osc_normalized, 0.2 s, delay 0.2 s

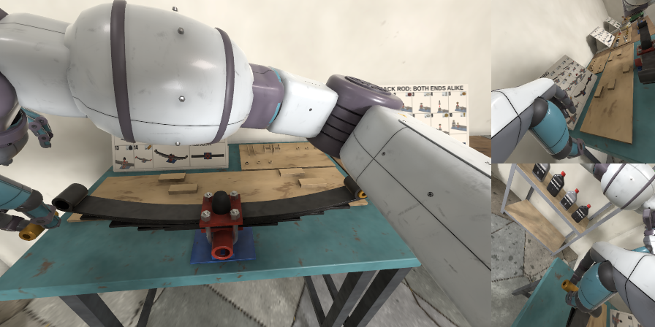R 504 313 155, 26 -9 -96, 1 100 -9, 5, tips 20 40 154, 24 75 155, 9 56 79. L 712 493 186, 17 -20 -97, -63 73 -26, 57, tips 21 -19 153, 30 -97 155, 6 -96 155. Base. Head -4 31. Camera 272 -6 388, 85 -6 -52, -7 -100 0

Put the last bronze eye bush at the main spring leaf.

[0.007, 0.000, 0.001, -0.001, -0.007, -0.007, 1.00, 0.000, 0.000, 0.000, 0.000, 0.000, 0.000, 0.000, 0.000, 0.000, 0.000, 0.000, 0.000, 0.000, 0.000, 0.000, 0.05, 0.000, 0.000, 0.000, 0.000, 0.000, 0.000, 0.000, 0.000, 0.000, 0.000, 0.000, 0.000, 0.000, 0.000]
